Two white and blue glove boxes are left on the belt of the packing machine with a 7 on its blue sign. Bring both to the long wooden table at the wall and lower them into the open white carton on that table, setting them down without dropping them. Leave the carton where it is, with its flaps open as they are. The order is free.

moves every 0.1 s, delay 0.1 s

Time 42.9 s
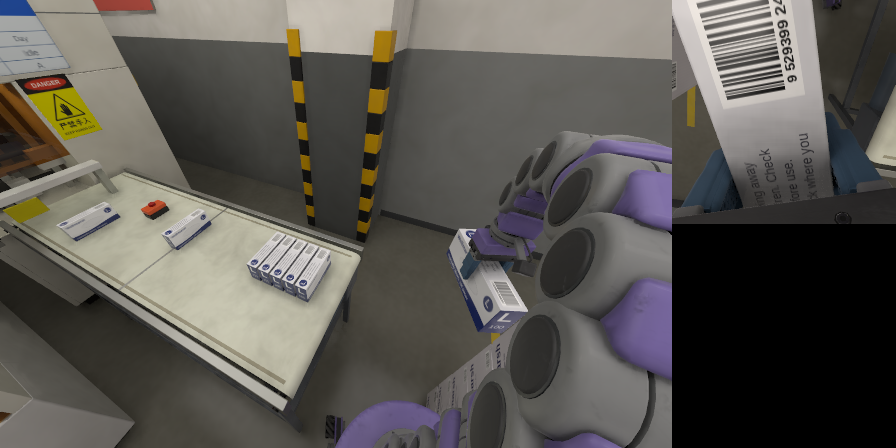C543 R587616330500600500400500504057e561529282 E503542

B567498459
B564497461
B559498463
B554498466
B549499470
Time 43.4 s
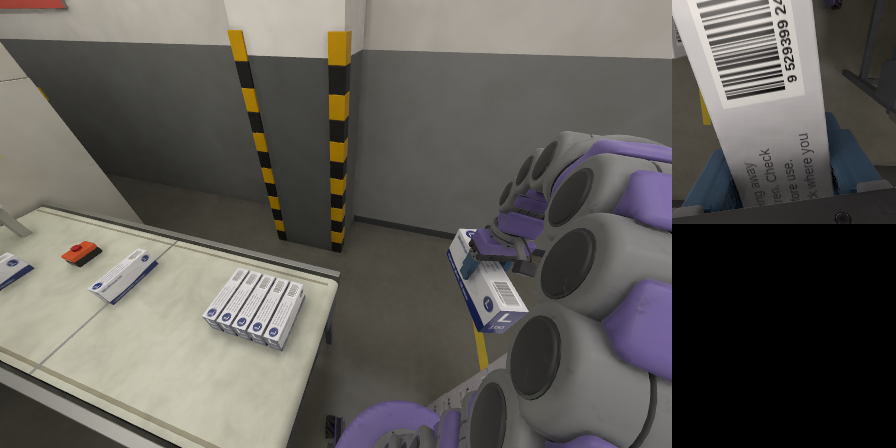C543 R587616330500600500400500504057e561529282 E503542

B544499474
B537499477
B529499482
B521500487
B514500491
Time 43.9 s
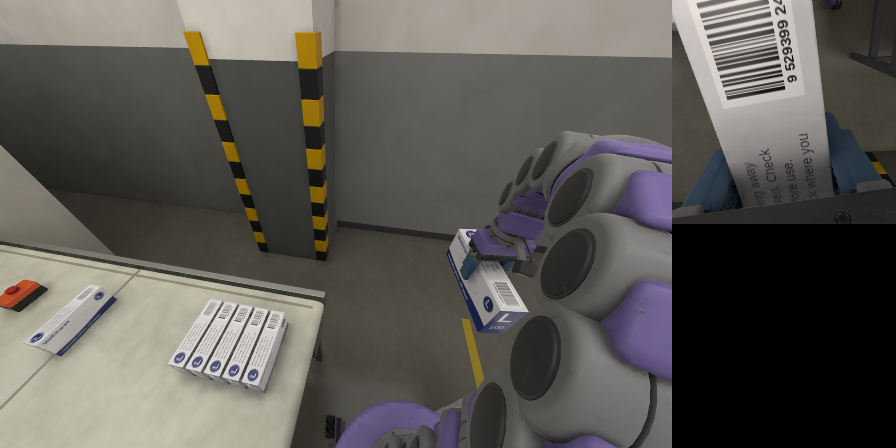C543 R587616329500600500400500504057e560529282 E503542

hold
B505500498
B512500496
B522500492
B531500488
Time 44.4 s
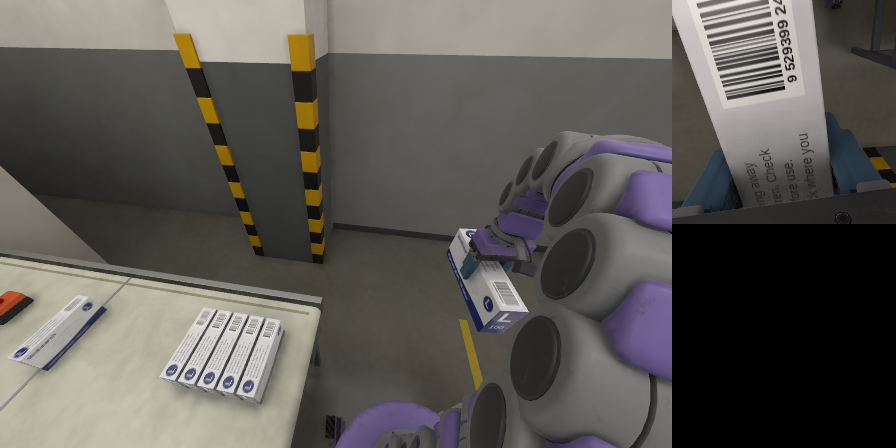C542 R587616330500600500400500504057e560529283 E503542

B540500485
B548499483
B555499480
B560499478
B564499476
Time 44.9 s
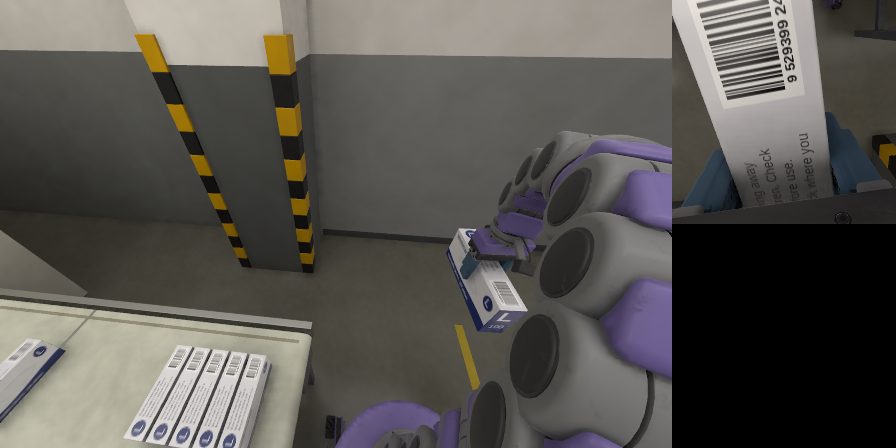C543 R587616330500600500400500504057e561529283 E503542

B568498475
B570498475
B569499475
B568499475
B564499476
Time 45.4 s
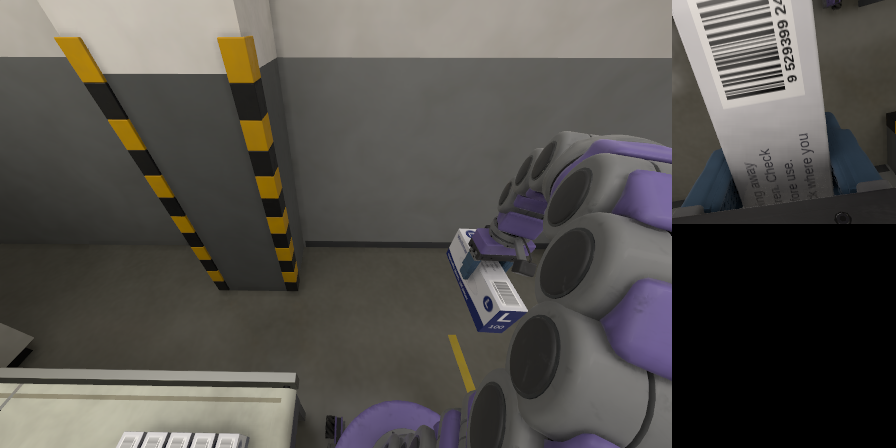C543 R587616330500600500400500504057e561529282 E503542

B561499478
B555499480
B548499482
B540499485
B532500488
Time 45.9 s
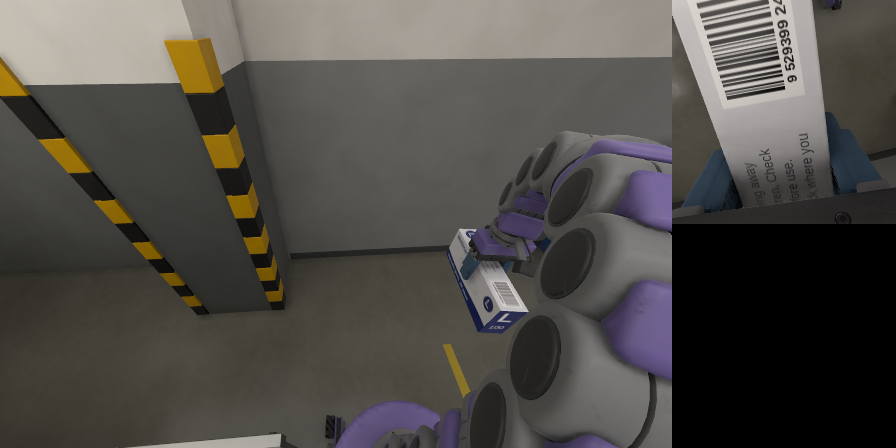C543 R587616329500600500400500504057e561529282 E503542

B523500492
B513500495
B505500498
B503500498
B506499495
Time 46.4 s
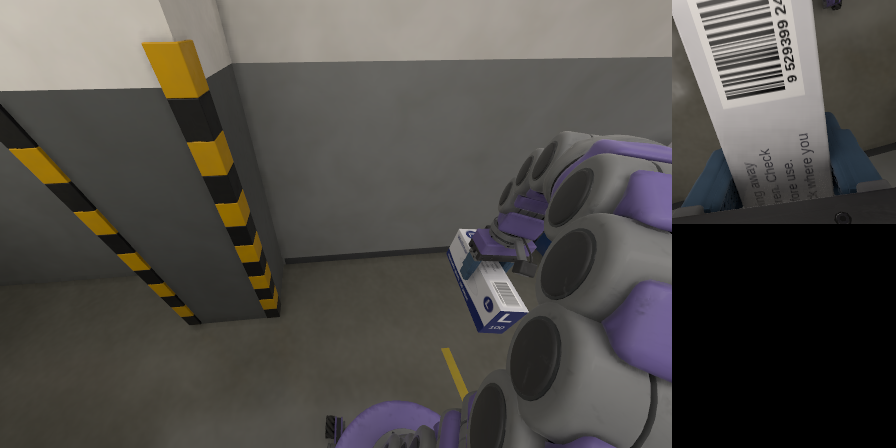C542 R587616330500600500400500504057e560529283 E503542

B510498492
B514497489
B518496486
B522495483
B526494480
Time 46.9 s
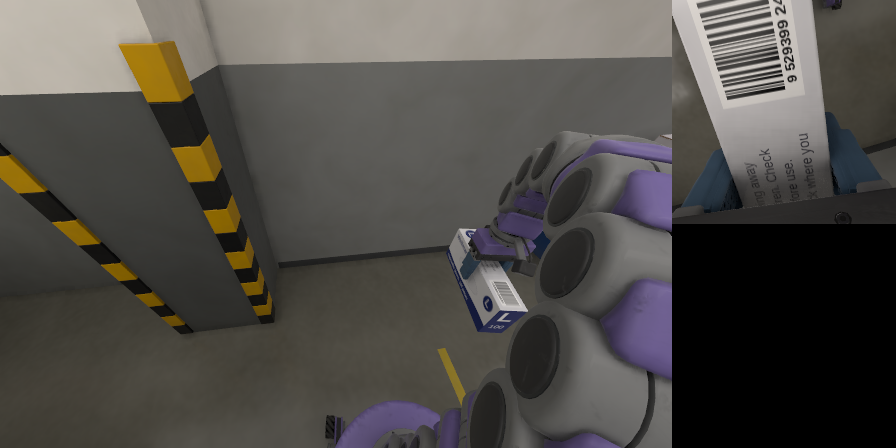C543 R587616330500600500400500504057e561529283 E503542

B529494478
B533494475
B536493472
B540491469
B543490467
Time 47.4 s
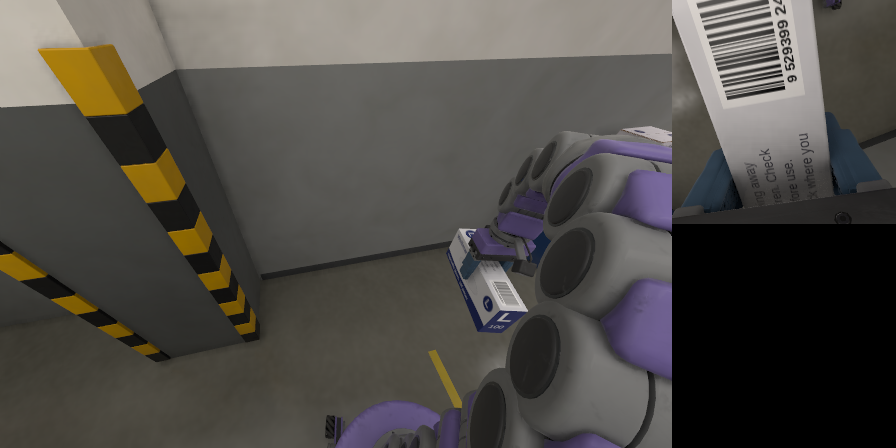C543 R587616330500600500400500504057e561529283 E503542

B546490465
B550489462
B552489460
B555488458
B557487456
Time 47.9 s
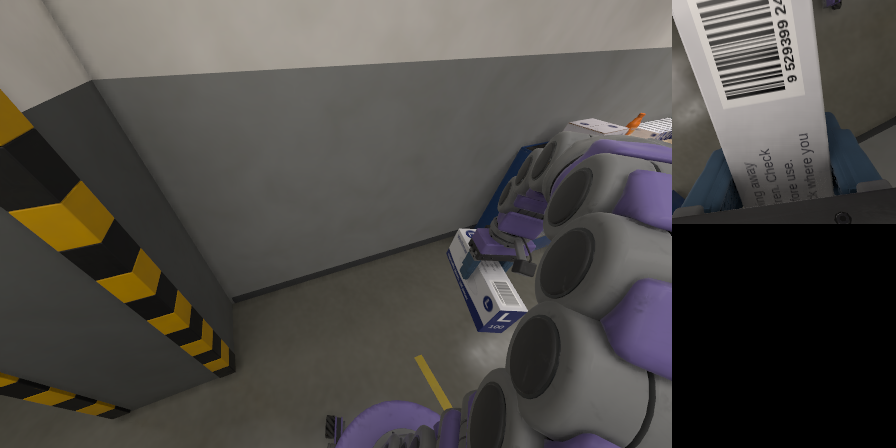C543 R587616330500600500400500504057e561529283 E503542

B560486454
B562486452
B564485450
B566485449
B568484448
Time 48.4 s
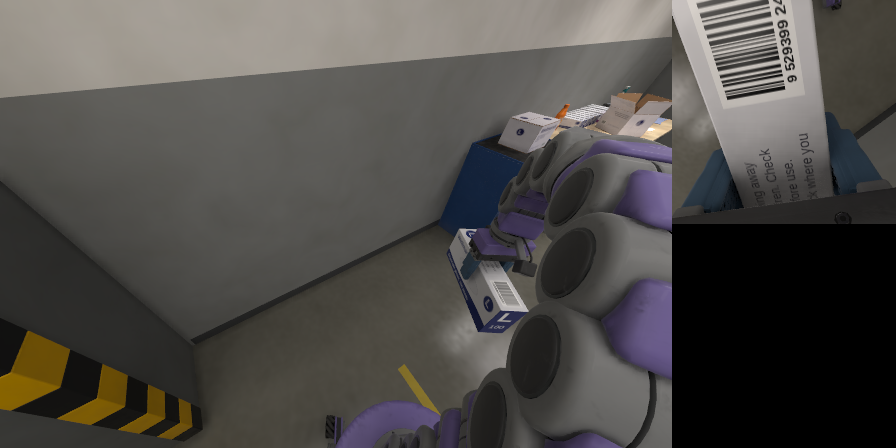C543 R587616330500600500400500504057e562529283 E503542

B568484447
B570483446
B572483445
B572483444
B573483443
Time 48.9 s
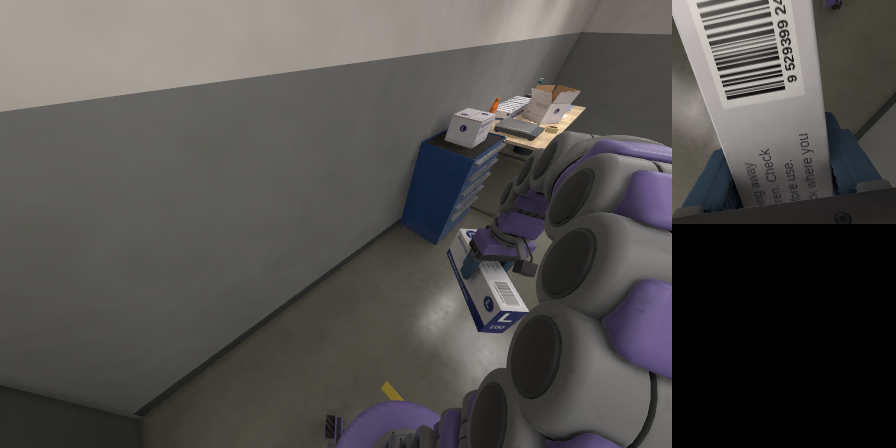C543 R587616330500600500400500504057e562529282 E503542

B574482443
B574482443
B574482443
B574483443
B574483443
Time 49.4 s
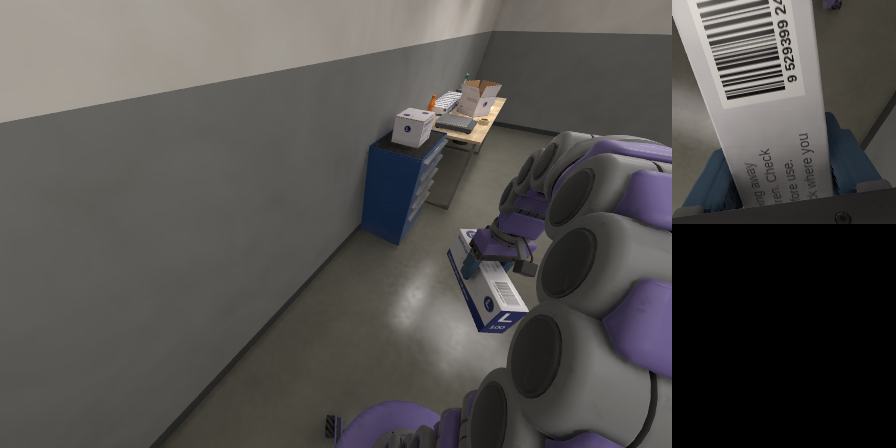C543 R588616330500600500400500504057e562529282 E503542

B573482443
B572482444
B572483444
B571484445
B570484446
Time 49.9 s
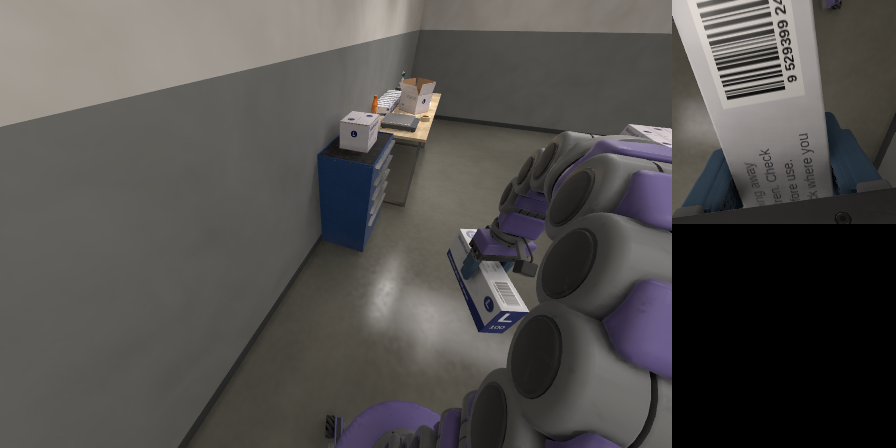C543 R587616330500600500400500504057e562529282 E503542

B568484448
B566484449
B565485450
B562486452
B561486453
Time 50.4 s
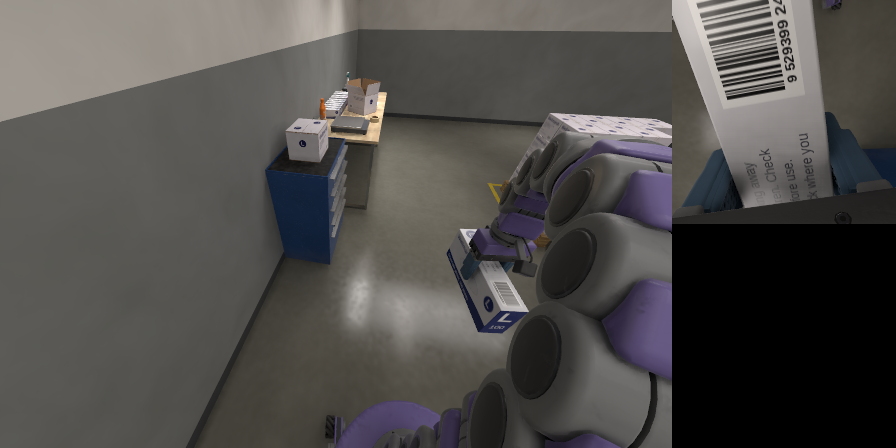C543 R587616330500600500400500504057e561529282 E503542

B557487456
B555487457
B553488459
B550489462
B547490464
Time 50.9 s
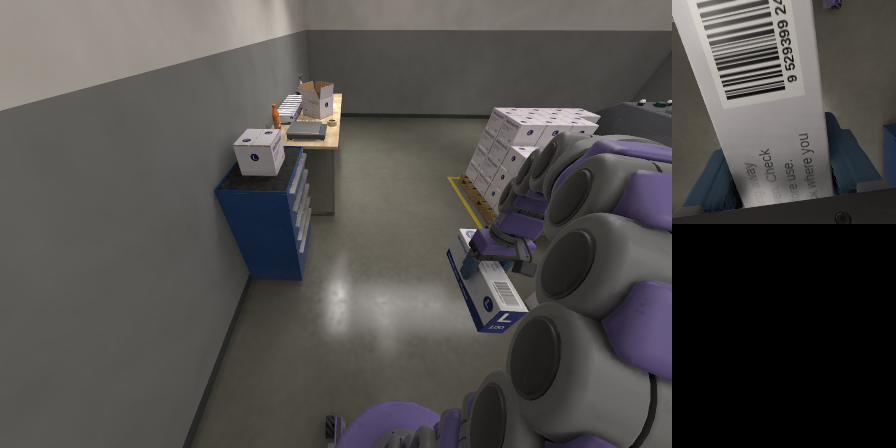C543 R587616330500600500400500504057e561529282 E503542

B544490466
B541491468
B537492471
B534493474
B531494477
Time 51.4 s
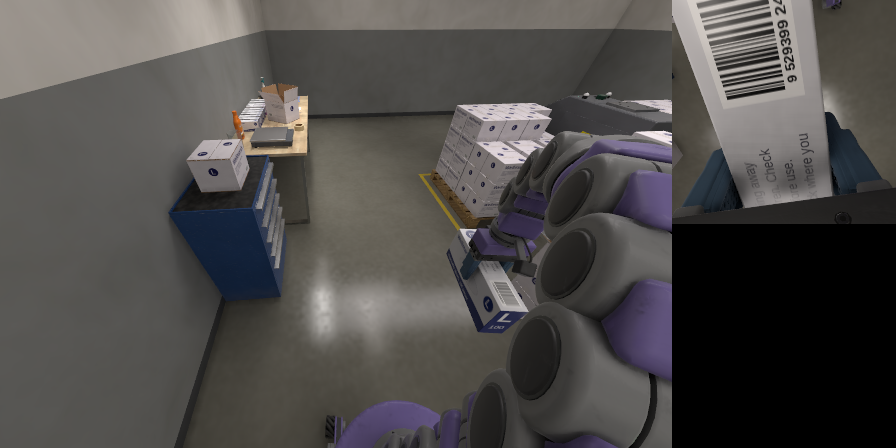C543 R587616330500600500400500504057e560529282 E503542

B527495479
B523496482
B519496485
B515497488
B512497491
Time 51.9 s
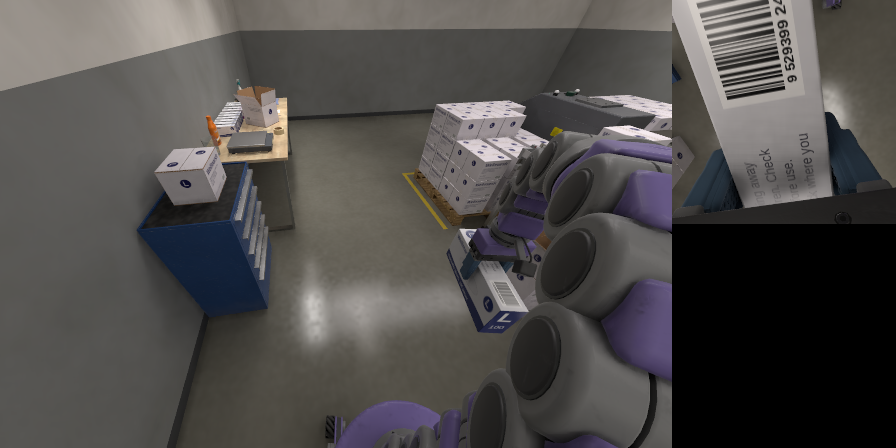C543 R587616330500600500400500504057e560529282 E503542

B508498494
B504499497
B502500500
B503501501
B507501501
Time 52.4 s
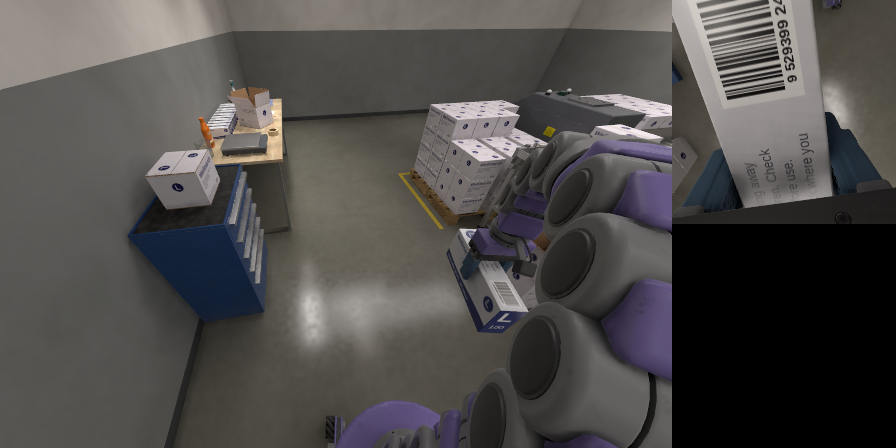C543 R587616330500600500400500504057e560529283 E503542

B511500501
B514500501
B517501501
B521501502
B525501502
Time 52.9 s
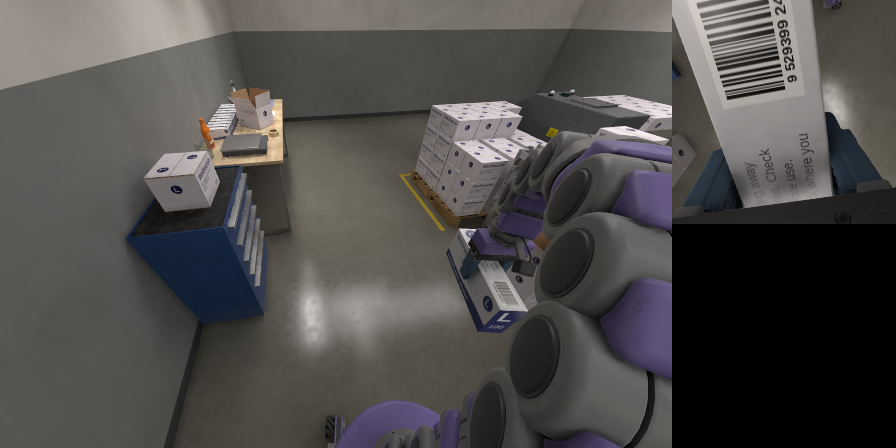C542 R587616330500600500400500504057e560529283 E503542

B528501503
B532501503
B535502503
B538502503
B541502504
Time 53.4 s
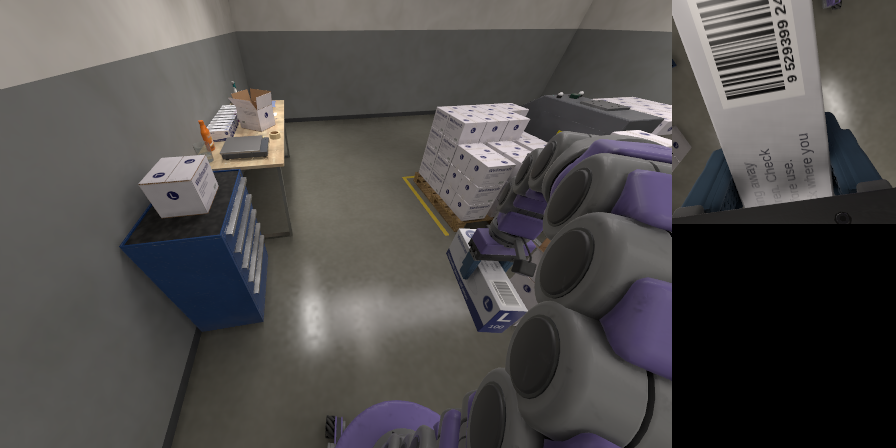C543 R587616330500600500400500504057e560529283 E503542

B544502504
B547502504
B549502504
B552502505
B555503505
